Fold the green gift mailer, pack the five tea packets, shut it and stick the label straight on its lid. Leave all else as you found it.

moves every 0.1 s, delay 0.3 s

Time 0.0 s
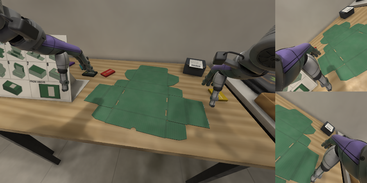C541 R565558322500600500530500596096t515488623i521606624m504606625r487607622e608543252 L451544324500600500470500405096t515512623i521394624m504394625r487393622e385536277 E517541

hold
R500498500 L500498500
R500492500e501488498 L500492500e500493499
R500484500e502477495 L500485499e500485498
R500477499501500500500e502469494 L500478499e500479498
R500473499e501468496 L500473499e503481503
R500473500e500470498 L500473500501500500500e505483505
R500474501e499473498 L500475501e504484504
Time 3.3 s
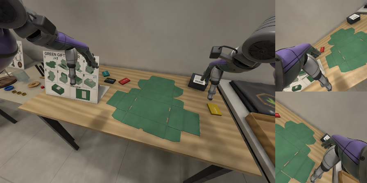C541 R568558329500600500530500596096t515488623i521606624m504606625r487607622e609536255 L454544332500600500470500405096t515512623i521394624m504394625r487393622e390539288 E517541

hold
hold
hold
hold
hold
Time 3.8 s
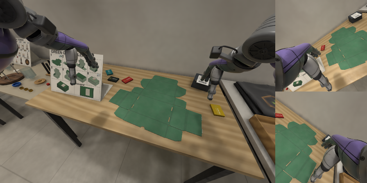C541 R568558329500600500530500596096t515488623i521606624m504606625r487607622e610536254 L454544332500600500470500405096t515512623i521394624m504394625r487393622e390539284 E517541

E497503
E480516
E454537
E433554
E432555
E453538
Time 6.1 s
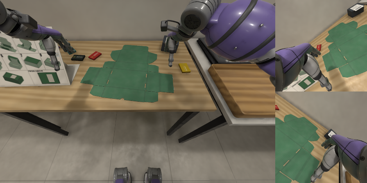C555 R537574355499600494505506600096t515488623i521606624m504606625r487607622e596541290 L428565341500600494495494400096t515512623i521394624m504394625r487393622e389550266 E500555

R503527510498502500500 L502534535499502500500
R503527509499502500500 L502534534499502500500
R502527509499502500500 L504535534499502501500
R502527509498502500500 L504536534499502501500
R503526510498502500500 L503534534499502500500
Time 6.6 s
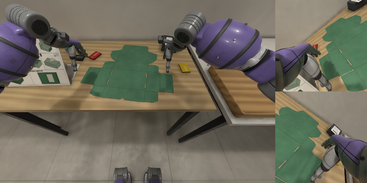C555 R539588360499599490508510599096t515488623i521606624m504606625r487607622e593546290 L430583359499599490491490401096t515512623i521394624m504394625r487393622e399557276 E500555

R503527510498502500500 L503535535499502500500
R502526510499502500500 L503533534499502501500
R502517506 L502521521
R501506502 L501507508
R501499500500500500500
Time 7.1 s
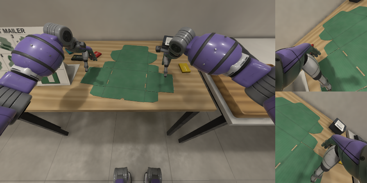C555 R540600365499599487511514598096t515488623i521606624m504606625r487607622e589550291 L431599375499599486488486402096t515512623i521394624m504394625r487393622e411559286 E500555

hold
hold
hold
hold
L499500501
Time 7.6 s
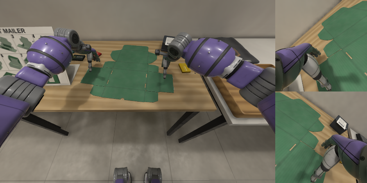C555 R541605366499599486512514598096t515488623i521606624m504606625r487607622e588551291 L432605380498599486487486402096t515512623i521394624m504394625r487393622e417558290 E500555

hold
L500499501
hold
hold
hold
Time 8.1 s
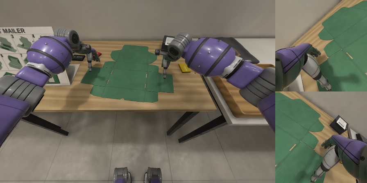C555 R540605366499599486512514598096t515488623i521606624m504606625r487607622e588551291 L432605380498599486487486402096t515512623i521394624m504394625r487393622e417558290 E500555

R499512499 L500512499
R499523497 L500522497
R498523497 L500523496
R498512497 L499512497
R498505493 L498507493
R499502489 L498502489
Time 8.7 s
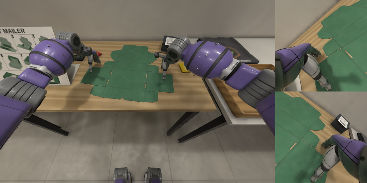C555 R540609366499599486512514598096t515488623i521606624m504606625r487607622e587553291 L432609380498599486487486402096t515512623i521394624m504394625r487393622e418559290 E500555

R501501487 L501500484500499500500
R504501486500499500500 L504500482
R506500484 L506501478500499500500e483506483
R508500481500498500500 L506501475500498500500
R509500479499498500500 L506502471499498499500
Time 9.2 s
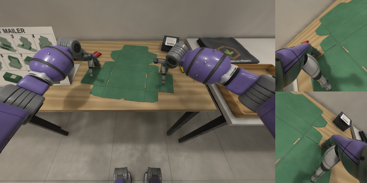C555 R540613362499599486512514598096t515488623i521606624m504606625r487607622e589555289 L431613375498599486487486402096t515512623i521394624m504393625r487393622e414563285 E500555

R509501477499498500500 L507502469499498499500
R509501477499498500500 L509502468499497500500m500503501
R509502476499497500500 L510502467
R509502476499497501500m500498501 L510502466498498500500m501504501
R509501476499497501500 L510502465498497499500
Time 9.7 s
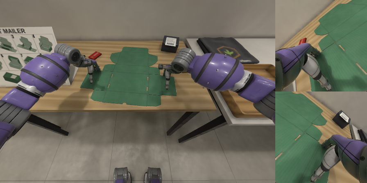C555 R544613352499599486509514599096t515488623i521606624m504608625r487607622e597555283 L435613363499599488490487401096t515512623i521394624m504392625r487393622e405567275 E500555

R509501476499497500500m500497501 L510502466498497499500
R509501476 L510501466498498500500
R509501478499498500500m500497500 L509501468498498500500m501503501
R509501479499497500500m501497500 L508501469499498500500e489498485
R508501481 L507501473499498500500e490497487
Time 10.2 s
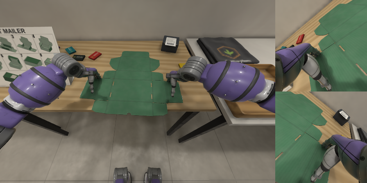C555 R549613340500599487504513599096t515488623i521606624m504607625r487607622e606553274 L440613345499599488496488401096t515512623i521394624m504393625r487393622e398569264 E500555

R507501482499498500500 L507502475
R506501485 L506502478499499499500
R505500489499498500500m500499501 L505501482498498499500
R503495496 L503496492
R502487503m500500501 L502489502499500500500
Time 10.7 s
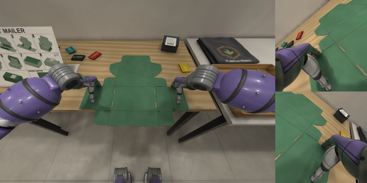C555 R553612329500599487500513599096t515488623i521606624m504605625r487607622e613550266 L444612330499599488499488401096t515512623i521394624m504394626r487393622e393568256 E500555

R501471503 L502473503m500501500
R501462497m500501499 L502462497m500498499
R501471496m500501499 L501470495
R501488498
hold
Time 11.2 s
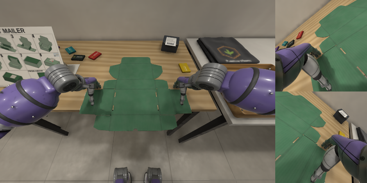C555 R555604327501599486499514599096t515488623i521606624m504605626r487607622e616545264 L446605326500599487501487401096t515512623i521394624m504396626r487393622e392566256 E500555

hold
hold
hold
Lt505497501i500498499
Lt533476502i501487494m500492499r500497499
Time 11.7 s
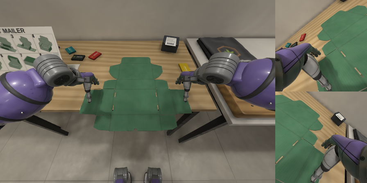C555 R555599326501599486499514599096t515488623i521606624m504606625r487607622e616544264 L446600325500599486500486401096t515512623i521394624m504394625r487393622e391565257 E500555

Lt557446489i503477488m500475494r499488496
Lt554419469i505466476m500464486r497475488
Lt518410453m500468484r496472484
Lt488433461i503484485m500481487r497480486
Lt478463479i501493493m500490491r498489491
Lt487488494i501495495m500493493r499493493
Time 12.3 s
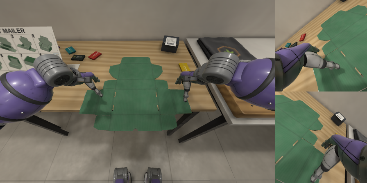C555 R555599326501599486499514599096t515488623i521606624m504606625r487607622e616544264 L446600325500599486500486401078t571466615i524374614m504370620r486381617e392565257 E500555

Lt491495498r499494493
Rt505503501i500502499m500501500 Lt495497498i501497496m500497497
Rt534524502i501513494m500508499r500503499 Lt496498499i500497496
Rt557554489i503523488m500525493r499512496
Rt554581469i505534476m500535486r497525488 Li500496495
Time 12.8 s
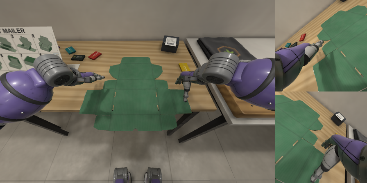C555 R555599326501599486499514599096t515488623i521606624m504606625r487607622e616544264 L446600325500599486500486401030t559399576i526358600m504348603r483357600e392565257 E500555

Rt517589453m500532484r496528483
Rt488567461i503516485m500521487 Lt500500499i501498497
Rt479537477i501507493m500512490r498510492 Li501498497
Rt490513491i501505495m500506493r499508492
Rt492505498m500501498r499507493 Li500498498
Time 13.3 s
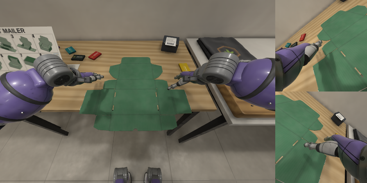C555 R555599326501599486499514599057t579565598i525635607m504640613r485630611e616544264 L446600325500599486500486401030t555396575i526356597m504347602r483355597e392565257 E500555

Ri501503496m500499500 Lt500499500
R499501499499501502500t495502500i500503496m500503495 Li500498497
R498503497498503503500t498501499
R496504495496504505500i500504495 Li500500499
R494505494494506508500 Lt501501500i500501501
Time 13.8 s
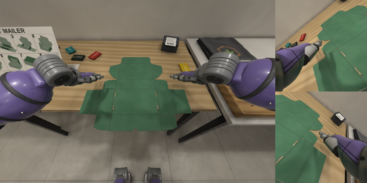C555 R555599326500599486499514599027t557603575i527642599m504648609r483645597e616544264 L446600325500599486500486401030t556396574i527356596m504347602r483355597e392565257 E500555

R492506493492508510500i501502497
R491506491491510512500i501502497 Lt500501500
R489506489489512514500m500499500
R488505488487515515500i500502498m500503496
R486504488485517517500 Lt499499500
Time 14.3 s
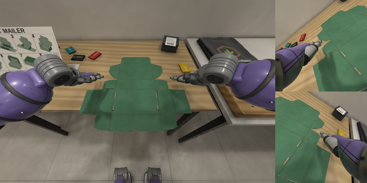C555 R552602323488597478506523597028t555604574i527644597m504650606r482645597e616545263 L446600325500599486500486401030t556396574i527356596m504347602r483355597e392565257 E500555

R484503488483519519500i500502497
R484500489481522520500
R483497490479524522500i500500499 Lt501500500
R483494492476526523500i500499501m500503496 Lt501500500
R482495492472528524500
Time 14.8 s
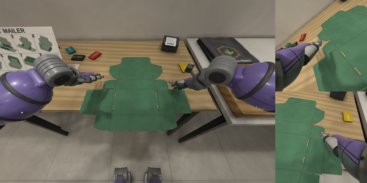C555 R544603316454581464521550584029t556604574i527644596m504650607r482645597e617547261 L446600325500599486500486401029t555396574i527356596m504347602r483355597e392565257 E500555

R482495494468529526500m496496504r497496505 L500500501
R482493497464531529500m495499501r494495507 Lt501501500
R483490504461532533500m489496503r491494508
R487485513462532535500m492504494r490494507 Lt499500500
R491477523464532536500m487504493r493496504 Lt499500500
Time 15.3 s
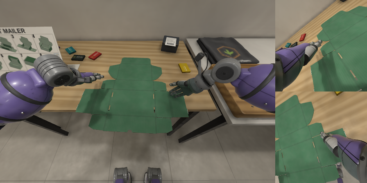C555 R534595316414543474527583548030t556604574i527644596m513653602r491650590e618548258 L446600325500599487500487401029t556396574i527356596m504347602r483355597e392565257 E500555

R497468534467532536500m496504495r499500500
R502463541470531536500m500500501
R509462548474530536500r502502498
R516462553476530537500m503500501e494511502
R524463558477531538500e493511504
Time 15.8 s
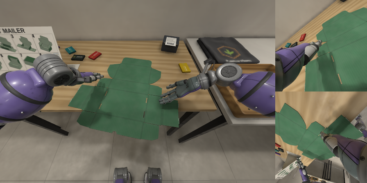C555 R528582326404485521481597484030t556604574i527644596m501653601r480643600e617553255 L446600325500599486500486401030t555396574i527356596m504347602r483355597e392565257 E500555

R531468559479531537500e491512506
R537478557478530535500e490514506
R543488554476529535500e489514507
R545500549474528535500e488514507
R542513541472525534500e487514507
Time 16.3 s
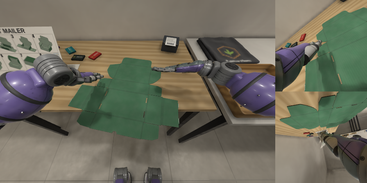C555 R540562356453457577417552478030t556604574i527644596m505653602r482645598e614559257 L446600325500599486500486401030t555396574i527356596m504347602r483355597e392565257 E500555

R537525533469522534500e487515507
R529534525468519534500
R520541516467515534500e486514507
R510544508466511533500e486512506
R498544501467507532500e486511506
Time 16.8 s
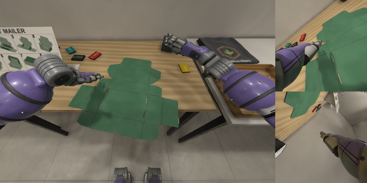C555 R564566381514493599401490513030t556604574i527644596m505653602r482645598e608566261 L446600325500599486500486401030t555396574i527356596m504347602r483355597e392565257 E500555

R487542495467503533500e486511506
R480536490469500532500e487510506
R475530485469497530500e487510506
R473522482470494528500e487508507
R476514481474491525500e487505508
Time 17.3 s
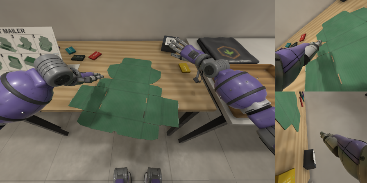C555 R566593383511565576426454550030t556604574i527644596m505653602r482645598e599573265 L446600325500599486500486401030t555396574i527356596m504347602r483355597e392565257 E500555

R484506482479489519500e489502509
R494502484484487511500e491500511
R505500487489487504500e494498511
R512500489493487500500e495495511
R517499490495488497500e496493511
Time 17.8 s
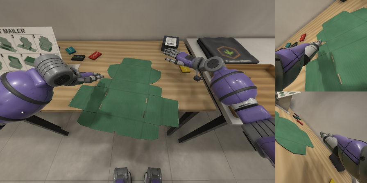C555 R554603372470588537439452563030t556604574i527644596m505653602r482645598e593575269 L446600325500599486500486401030t555396574i527356596m504347602r483355597e392565257 E500555

R519500491497489495500e498493510
R520501491498490494500e499494509
R519501491498490494500e499493509
R517500492498491495500e499493508
R516500493498492495500e500493507
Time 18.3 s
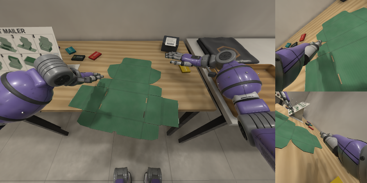C555 R561603366466592521425460552030t556604574i527644596m505653602r482645598e592573274 L446600325500599486500486401030t555396574i527356596m504347602r483355597e392565257 E500555

R513501493499494496500e500495505
R510500494499495497500e500496504
R507500496499496498500e500496503
R504500498e500498502
R502500499
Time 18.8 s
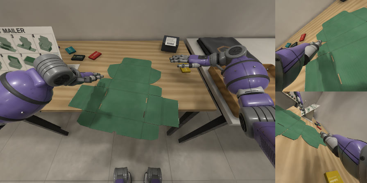C555 R569603362471594515415467542030t556604574i527644596m505653602r482645598e592570276 L446600325500599486500486401030t555396574i527356596m504347602r483355597e392565257 E500555

hold
hold
R495504488 L495504500501507499500
R489507477499502499500 L490508499503515497500
R486508470499503499500 L487510498505518496500
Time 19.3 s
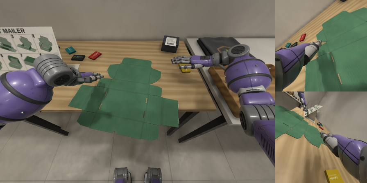C555 R571603361472595513413469539030t556604574i527644596m505653602r482645598e592569277 L446600325500599486500486401030t555396574i527356596m504347602r483355597e392565257 E500555

R485507470500503499500 L487510499505518496500
R485508471500502500500 L487509500505518496500
R485509471499502500500 L487510500504518496500
R485508471499503500500 L487510499504518496500
R485508472499503499500 L487510500505518497500
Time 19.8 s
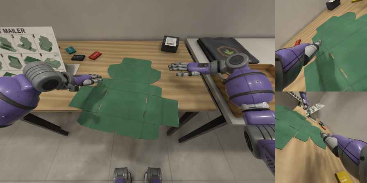C555 R564607347474596514415471543030t556604574i527644596m505653602r482645598e596579261 L440604325503600493471494405030t555396574i527356596m504347602r482355597e384558247 E500555

R486508472499502499500 L487509500505518497500
R486508471499502499500 L487510500505518496500
R487508472499503500500 L487510500504518496500
R487509472499503500500 L486511500504518497500
R487510472499502500500 L487510500505518497500
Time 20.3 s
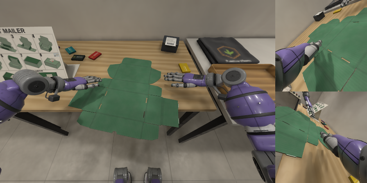C555 R557611334476596513416473547030t556604574i527644596m505653602r482645598e597583248 L434609325507600499444503417030t555396574i527356596m504347602r482355597e381552243 E500555

R488509473500502499500 L487510500505518496500
R488509473500503499500 L487511500504518496500
R488509472 L486511500504519497500
R487509472499502500500e494504472 L487510500505519497500
R487509471499503499500e492503471 L487509500505518497500
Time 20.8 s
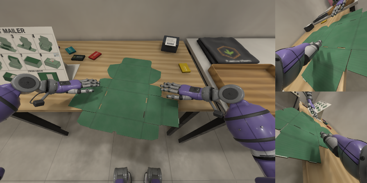C555 R550616318478597514419474552030t556604574i527644596m505653602r482645598e598586230 L427615325515599504419515443030t555396574i527356596m504347602r482355597e382555242 E500555

R486509471499503499500e492502470 L487510501505518497500
R487509473499502499500 L488510501504517497500
R491515482 L493517500502511498500
R497520493 L497522499
R500523499500500500500 L499524499500501501500
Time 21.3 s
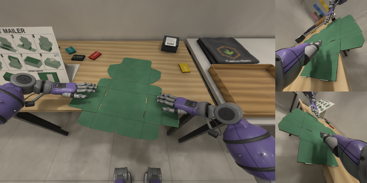C555 R544620303480597514421476556030t556604574i527644596m505653602r482645598e595587215 L421620326523597506407524473030t555396574i527356596m504347602r482355597e387563249 E500555

R500521500 L500521500
R500512500 L500512501e503502504
R502508501m499497503 L501507499499499501500r500501502
R509505508498497498500i500498503 L508505495499497502500i500502503m500504505r500501502
R519504514498494498500i500497503m499496505r500497503 L515504490499494503500i500503503r500502503
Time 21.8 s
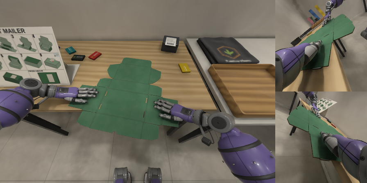C555 R543629302479597516422474556032t556604574i527645595m505656598r482646595e592588212 L420629326525596507406526477032t555396574i527355595m504343598r482354595e391567252 E500555

R525504519498493498500i499497504m499495507r499497504 L519504487498493503500i500503504m500505506
R526503520498493498500i498496505m498494508 L521504485498493503500i500503503m501506507r500503504
R526503521497493497500i498496505m498494507 L522505484499493503500i500504504
R526503521497493497500i498495505m498493508r499496505 L522505484499493503500m502507508r501503504
R525504520497493498500r499497504 L522506484498493502500i501504504m503507508r501505505
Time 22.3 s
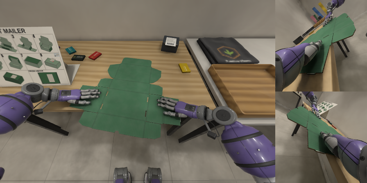C555 R551629308477596514416473548033t556604574i528646594m506657598r483647595e597587221 L426629322525596509409527468032t555396574i526355595m503344598r482353596e388566244 E500555

R522505519498494498500i498496505m497493508r499496504 L521506484498494503500i501504504m503508508r502506505
R515505513498497497500i499496505m497492509r499496504 L514505488498497503500i502503504m503508509r502505504
R507501505r499495505 L506503493m503508509r502503502
R504487501m497492509r499496504 L503490496
R504474500i499496504m497492509 L502476497i501503504r501500501
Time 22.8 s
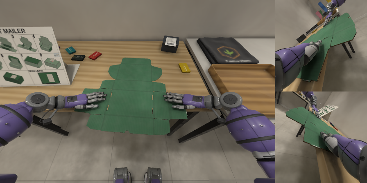C555 R561629317475596511411473537031t556604574i527644596m505656599r482646597e600585233 L436628316524596513414527457030t555396574i526357596m503346600r482356597e384563236 E500555

R502476500i500499501r500499500 L501477498i500501501m503506506
R500489500499500499500i500502497m501503497r501502498 Li499498498m500498498r499498499
Ri501503497m502505494r501503497 Lm498495494
Rm502505494 Lm498494494
Li500499499 B500501500
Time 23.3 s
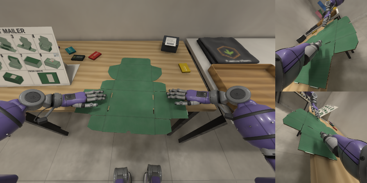C555 R562621317478597510411476539026t556604574i526641600m502648608r482642600e603582234 L437621314522597511413525457025t555396574i527359599m507353608r483356598e381557235 E500555

B500505497
B499513492
B498522487
B497527485
B497527485
